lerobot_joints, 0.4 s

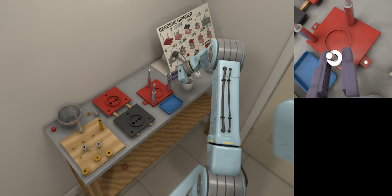R joints 51 55 3 83 38 77 26, 565 -345 913, 58 57 -58, 70 -71 0, 16. Torso joints 523. Base. Camera 19 331 1705, 49 -46 -74, -69 -73 0
{"j1.pos": 50.9, "j2.pos": 54.9, "j3.pos": 2.8, "j4.pos": 82.5, "j5.pos": 38.3, "j6.pos": 77.5, "j7.pos": 26.1, "grip.pos": 22, "t1.pos": 523.0, "forward.pos": 0.0, "left.pos": 0.0, "turn_left.pos": 0.0}

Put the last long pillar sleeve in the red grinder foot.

{"j1.pos": 51.9, "j2.pos": 58.8, "j3.pos": 4.5, "j4.pos": 82.0, "j5.pos": 39.3, "j6.pos": 74.3, "j7.pos": 24.5, "grip.pos": 42, "t1.pos": 522.5, "forward.pos": -0.1, "left.pos": 0.0, "turn_left.pos": 0.0}
